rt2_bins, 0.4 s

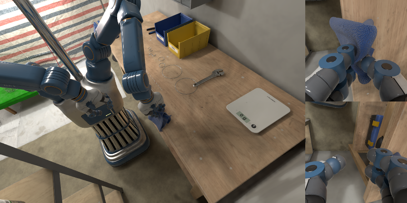R 371 79 146, 0 30 -95, -10 95 30, 30, tips 0 -27 116, 15 25 117, -15 25 117. L 480 283 93, 0 21 -98, 0 98 21, 0, tips 0 13 117, 19 -7 119, -14 -9 120. Camera 825 170 642, -58 18 -80, 47 87 -14

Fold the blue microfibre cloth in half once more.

0 128 128 128 128 128 128 188 128 128 128 128 128 128 128 128 128 128 120 103 142 128 130 255 128 128 128 128 128 128 128 128 128
